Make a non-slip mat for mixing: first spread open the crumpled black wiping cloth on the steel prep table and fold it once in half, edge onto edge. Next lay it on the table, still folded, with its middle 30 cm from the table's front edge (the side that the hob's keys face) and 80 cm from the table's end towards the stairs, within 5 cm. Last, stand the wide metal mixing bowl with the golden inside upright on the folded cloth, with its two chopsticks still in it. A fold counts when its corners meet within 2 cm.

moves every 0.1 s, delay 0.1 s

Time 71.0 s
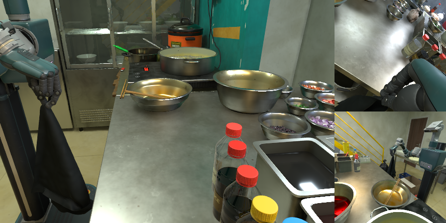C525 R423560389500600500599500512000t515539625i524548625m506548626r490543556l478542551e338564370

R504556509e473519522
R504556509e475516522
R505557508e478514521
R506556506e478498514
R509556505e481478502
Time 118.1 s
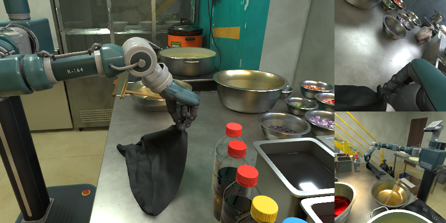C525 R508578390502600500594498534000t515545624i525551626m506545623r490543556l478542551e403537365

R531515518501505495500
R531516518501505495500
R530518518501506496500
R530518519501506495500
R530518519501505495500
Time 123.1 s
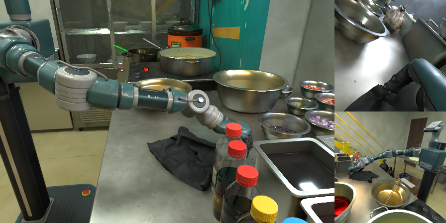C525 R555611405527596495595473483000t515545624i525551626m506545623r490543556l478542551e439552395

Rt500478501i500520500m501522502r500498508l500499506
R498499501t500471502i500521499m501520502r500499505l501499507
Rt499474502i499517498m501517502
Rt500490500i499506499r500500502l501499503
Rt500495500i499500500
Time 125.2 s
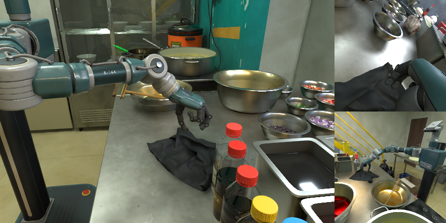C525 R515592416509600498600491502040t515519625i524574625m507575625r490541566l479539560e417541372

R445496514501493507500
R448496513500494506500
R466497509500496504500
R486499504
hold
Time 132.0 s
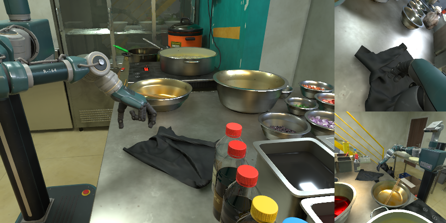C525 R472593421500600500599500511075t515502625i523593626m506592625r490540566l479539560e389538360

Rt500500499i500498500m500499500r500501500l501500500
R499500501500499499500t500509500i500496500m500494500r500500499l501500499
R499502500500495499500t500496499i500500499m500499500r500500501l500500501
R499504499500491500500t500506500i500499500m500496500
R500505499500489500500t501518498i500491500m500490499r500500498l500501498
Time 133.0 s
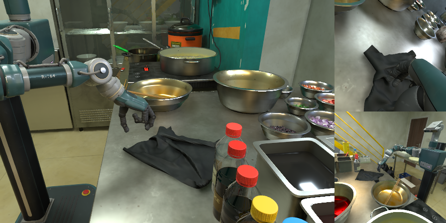C525 R472596420500600499594501534051t515515625i523582626m506580625r490540566l479539559e387538360

R499506499500488500500t500505500i500495500m500495500
R499506499500488500500t500504500i500494500m500495500
R500505499500488500500t500504500i500494500m500495500
R500505500500488501500t500504500i500494500m500495500
R499505500500488500500t500504500i500494500m500495500
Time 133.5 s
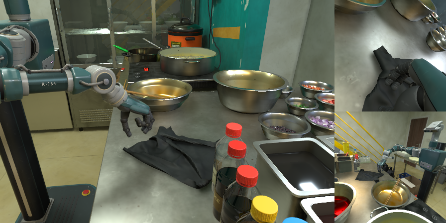C525 R473599419499600499585501553036t515521625i523573626m506572625r490540566l479539560e386538360

R499506500500488500500t500505500i500494500m500495500
R499506499499488500500t500505500i500494500m500495500
R499507500499489500500t500505500i500494500m500495500
R499512500500492500500t500505500m500496500
R499518499t500506499i500496499m500497499r500500499l500500499
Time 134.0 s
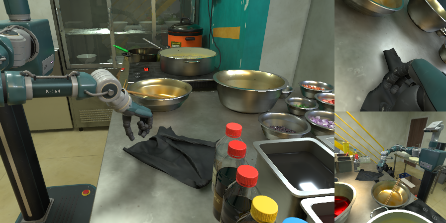C525 R473603419499600498571502570021t515528625i523564626m506564625r490540566l479539560e388539360

R499522499t501514496i499493498m500493498r500500497l500500498
R499521500t500498500i500503500m500503500r499500500l501500500
R498514500r500500501l500500501
R498505499t499492502i501506501
R497500499t499494500i501506500m500504500
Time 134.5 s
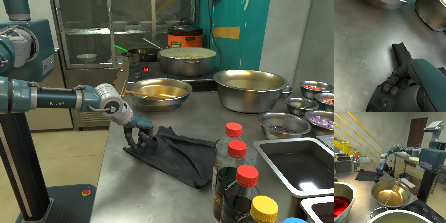C525 R473612418499600499569502572015t516532624i523561625m506563625r490540566l479539559e390540361

R497500499t500497500m500502500
R496500499t500493500i501509500m500505500
R496500498t500495500i500506500m500503500
R496500498t500491500i500510500m500507500
R497500498
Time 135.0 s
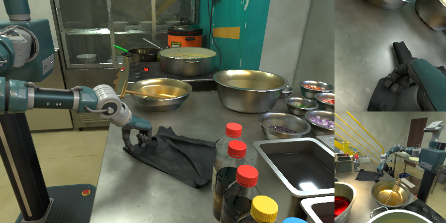C525 R471612417499600499569502572030t515524624i524570625m506569625r490540566l478539560e388540360

R497500499t500490500i500510500m500508500
R497500499t500496500m500507500
R497500499t500496500i500508500m500509500
R497500498i500507500m500508500
R497500498t500497500i500507500m500508500
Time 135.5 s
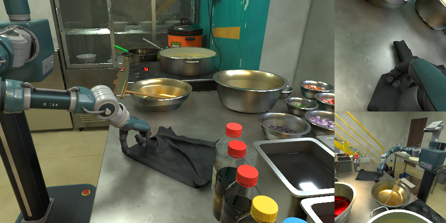C525 R470612415499600499569502572050t515516624i524582625m506580625r490540566l478539560e387539360

R497500498t500496501i500506501m500507501
R497500499t500493501i500505501m500506501
R496500499t500493500i500504500m500505501
R496500499t500492499i500504499m500506500
R497501499t500490499m500507500
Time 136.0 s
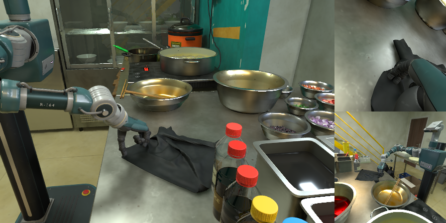C525 R469612414499600499569501572063t515510625i524589626m506588625r490540566l478539560e386539360

R497501499t500495500i500500501
R497500498m501505500
R496500498t500499500i500500501m501505500
R497500498t500497500i500503500m500506500
R497501499i500504499
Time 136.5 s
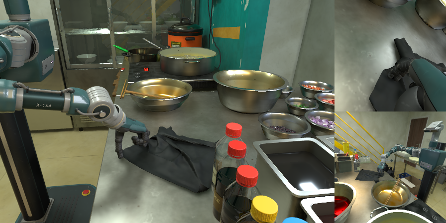C525 R468612413499600499569501572076t515503624i524592626m507596625r490540566l478539560e384538359

R497501499t500496500i500504499m500504500
R496500499t500496500i500505499m500504500
R496500498i500503500m500502500
R497500499t500496500i500503500m500503500
R497500499m499502501
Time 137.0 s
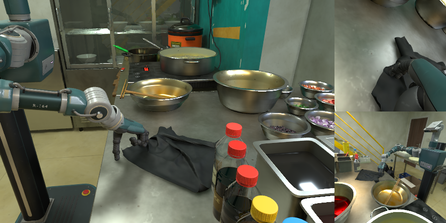C525 R467612412499600499569501572089t515496624i524599625m507603624r490540566l478539560e383537359

Rm499501501
Rm499499501
Rm500498501
Rm500497501
R499498500m500496500
R500487500499503500500m500496500
R503474501500506500500t501501500i500498500m500498500
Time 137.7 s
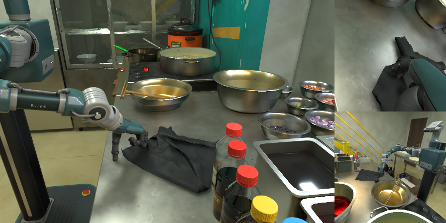C525 R466612411499600499569501572093t514494624i524600625m506603625r490540566l478539560e382537359

R509468503501508499500m500498500
R515473504501509499500t500504500i500496500m500497500
R520482505500510500500t500504500i500497500m500495500
R524489505500511500500t500506500i500495500m500495500
R527493505500511500500t500505500i500495500m500495500
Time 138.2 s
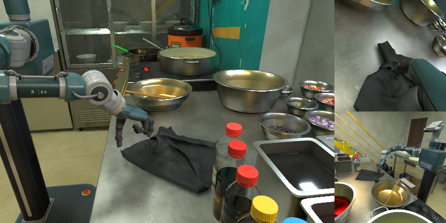C525 R472600412500600500578501562084t515497624i524596625m506598625r490540566l478539560e383537359

R528496504500511500500t500506500i500494500m500495500
R528496505500511499500t500505500i500495500m500495500
R528496505500511499500t500506500i500494500m500495500
R528496505499511500500t500506500i500495500m500495500
R528496505499512500500t500505500i500494500m500495500
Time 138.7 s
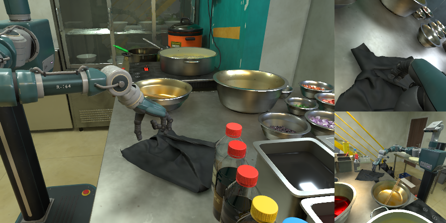C525 R487598414500600500589500545068t515506624i524588625m506590625r490540566l478539560e395540362

R528496505500512499500t500505500i500495500m500495500
R526496505500510499500t500504500m500495500
R517497503500506499500t500500501i500499500m500499500
Rt500508499i500495500m500496499r500500499l500500499
Rt500501500i500499501m500498500r499500500l501500500
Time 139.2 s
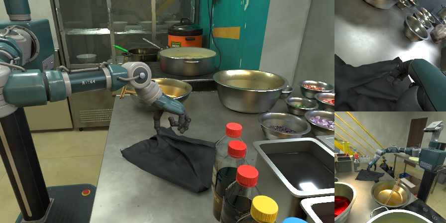C525 R500597416500600500596500529055t515512624i523581625m506583625r490540566l478539560e406543366

Rt500507499i500497500m500496499r500500499l501500499
Rt500497500i500502500m500500501r500500501l501500500
hold
R502506501t500501500i500499500m501500500
R509517500500498500500t500507500i500496500m500497499r500500499l500500499e508503504
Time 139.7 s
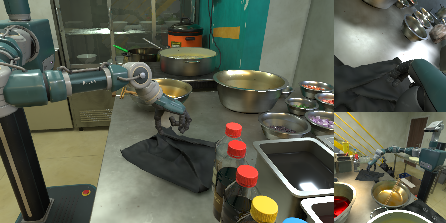C525 R501597415500600500596500529051t515514624i524580625m506581626r490540566l479539559e406543366

R512526499500497500500t500503500i500499500m500498499r500500499l499500500e512503506
R509525499t500509499i500496499m500494499r500500498l500500499e509505505
R503523500499499500500t500497500i500501500m500499500r500500501l500500501
R499522500m500500501r500500501
R498517501t500491501i500505501m500505501
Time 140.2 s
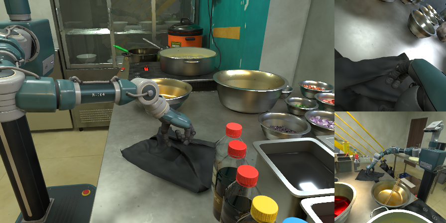C525 R505610415500600499595500532043t515519624i524577625m506577625r490540566l479539559e410546368

R497509500
R497502500t500495500i500504500m500505500
R495500500t500496500i500503500m500504500
R495500500t500495500i500504500m500504500
R495500500t500493500i500504500m500505500
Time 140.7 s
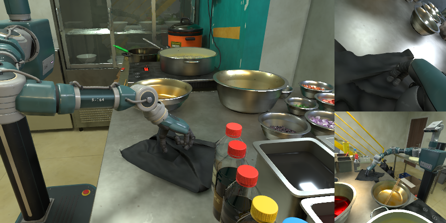C525 R503612415500600499595500532056t515512624i524582626m506583625r490540566l478539560e410547368

R496500499t500494500i500504500
R496500499t500492500i500505500m500506500
R496500499t500493500i500504500m500506500
R495500500t500492499i500505500m500507500
R495500500t500493499i500505500m500508500
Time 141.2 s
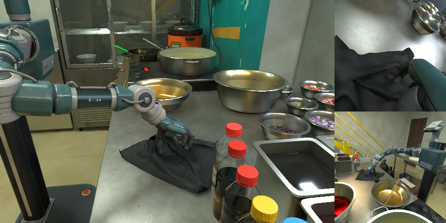C525 R502612414500600499595500532073t515501625i524589626m506590625r490540566l478539560e408546367

R495500500i500505500m500508500
R496500500t500497500i500506500m500509500
R496500500
R496500500t500497501i500505500m500507500
R496500500
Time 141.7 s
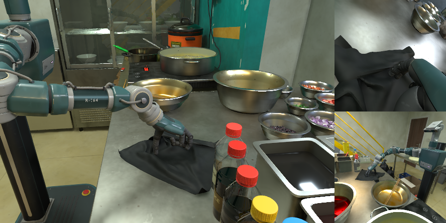C525 R500612413500600499595500532090t515495624i524598626m506602625r490540566l478539560e407546367

R496500500t501496500i500505500m500506500
R495500499t501496499
R495500499t501493498i500505499m499506500
R495500500t500494498
Rm499502500
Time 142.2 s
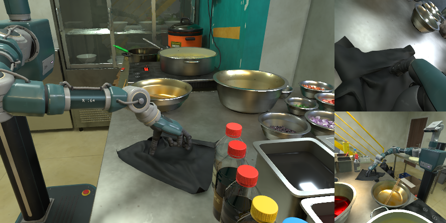C525 R498613413500600499595500532096t515488623i524605624m506610625r490540566l478539560e405546366

R498500501t500499500
Rt500501500m501498500
Rm501497500
Rt500501500m501496500
Rm500496500
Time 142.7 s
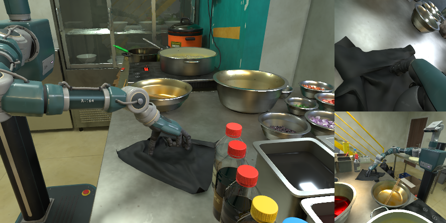C525 R498613413500600499595500532096t515487623i524606624m506610625r490540566l478539560e405546366

hold
Rm500497500
Rm500498501
Rm500498501
hold
hold
hold
Rm500498501
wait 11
Rm500498500
hold
hold
Rm500499500
hold
hold
hold
hold
hold
Rm500499501
hold
hold
hold
hold
hold
R499487501500505501500
R499476502500510501500t500501501i500498501m500498501
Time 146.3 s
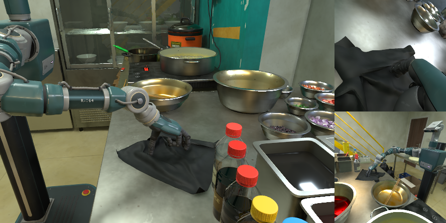C525 R498612413500600499595500532096t515488623i524606624m506606625r490540566l478539560e405546366

R500473505500514500500m500499500
R499481508500516500500t500503501i500497501m500497499
R499489510500518500500m500498499
R500493510500519500500t500504501i500498500
R500496510500519500500t500504501i500501500m500499500
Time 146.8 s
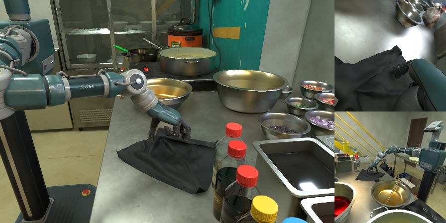C525 R498603415500600500600500508096t515490624i524602626m506602625r490540566l478539560e406544366

R500497510500519500500t500511502i500499500m500496500r500500499l500500499
R500498511500520500500t500503500i500500499r500501500l501500500
R500498511499520500500t500503499i500500499m500495500r500501500
R500498511499519500500r500500501e519501511
R500498511500519500500t499502500i501501498m500495500e519502512
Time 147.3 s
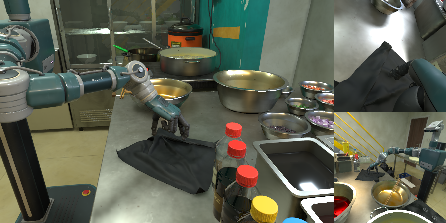C525 R498602420500600500596500473084t516498625i523595627m506598625r490541566l479539560e413547370

R500499511500520500500t500505501i500503499m500498500r500499500e520505514
R500500511500520500500t500516501i500499500m500493500r500500497l500500498e520506515
R500499511499519500500t500502500i500502499m500497500r500500499l499500500
R500498511499519500500t500501499i500496499m500496500
R500498511500519500500i500493499m500498500r500500501l500500501
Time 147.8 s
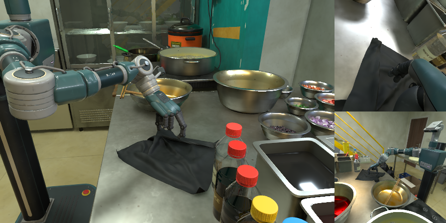C525 R499602425500600500581499442070t515508625i523596627m506591625r490540565l479539559e423549377

R500498511500520500500t500507500i500501500m500496500l501500500
R500499511500520501500t500502500i500501500m500498500
R500499511500519501500t500503500i500497499m500496500
R500499511500519500500i500491499
R500498511500519500500t500503500i500490500m500495500e517503521
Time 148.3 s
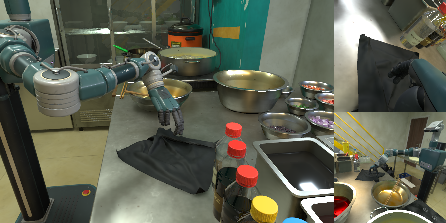C525 R500601430500600500556500417067t515508624i523593626m506587625r490540566l479539559e433552386

R500498511500520500500t500510500i500498501m500495500e517496520
R500498511499520500500t500501500i500498500m500498500e517492520
R500498511499519500500t500502500i500496500m500497500e516491520
R500498511500519500500t500501500i500497500m500496500e515490520
R500498510500520500500i500496500e514485519
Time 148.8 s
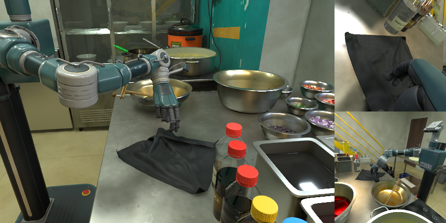C525 R500601435500600499525499403055t515513624i523584626m506582625r490540566l479539559e441550397

R500498510500520500500t500504500i500496500m500495500e514483520
R500498511500519500500i500496500m500497500e513481520
R500498511500519500500t500504500i500495500m500496500e511482519
R500498511500520500500i500495500e511484521
R500497511500520500500t500505499i500497499m500497499e509488520
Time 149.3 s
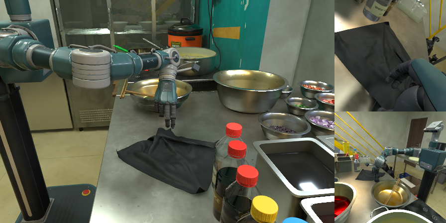C525 R501600440500600499490499400044t515518625i523578626m506575625r490540566l479539559e448542406

R500497511500519500500t501518496i500491498m500491497r500500498l500500498e509489520
R500499510500519500500t500503500i500495500m500496500r500500501l500500501e508492519
R500498510501519500500t499500501m500498501r500500501l500500501
R500498510501518500500t499497501i500501500r500500501l500500501
R499499507500512500500t501510498i500496499m500495499r500501498l500500498
